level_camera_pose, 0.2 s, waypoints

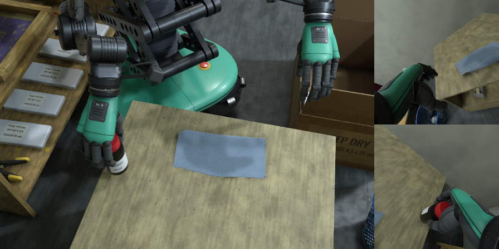R -174 691 431, 1 100 0, -24 0 -97, 43, tips 16 17 124, 21 74 125, 4 76 125, -13 69 121, -28 72 109. L 250 654 582, -1 98 -18, 6 18 98, 74, tips 15 -2 124, 21 -92 126, 4 -91 125, -12 -92 121, -28 -93 108. Camera 1312, -2 81 58, 100 2 0
R457673358501600500476500403043t500500500i500500500m500500500r500500500l500500500 L562664395499598482506518598074t500500500i500500500m500500500r500500500l500500500

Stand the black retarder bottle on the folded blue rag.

R467672360501600500482500402029t501522496i499487497m500492498r500498499l500501500 Lt500501500i500500499
